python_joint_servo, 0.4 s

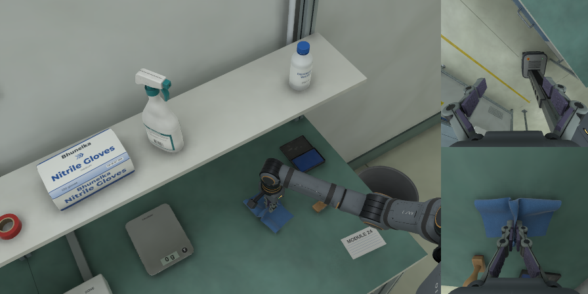R joints 26 24 68 21 -95 -64, 539 -398 34, 0 0 -100, 82 -57 0, 3. L joints 4 146 110 146 -78 11, 403 337 469, 0 0 -100, 0 -100 0, 106. Torso joints 829. Camera 420 350 1469, 20 -54 -82, -96 -27 -6
right.servo_j([0.456, 0.415, 1.183, 0.369, -1.662, -1.119])
right.gripper.move(0.003)
left.servo_j([0.075, 2.554, 1.912, 2.541, -1.362, 0.191])
left.gripper.move(0.106)
torso.move(0.829)

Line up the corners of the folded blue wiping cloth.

right.servo_j([0.458, 0.424, 1.206, 0.378, -1.690, -1.113])
right.gripper.move(0.000)
left.servo_j([0.074, 2.555, 1.912, 2.542, -1.361, 0.191])
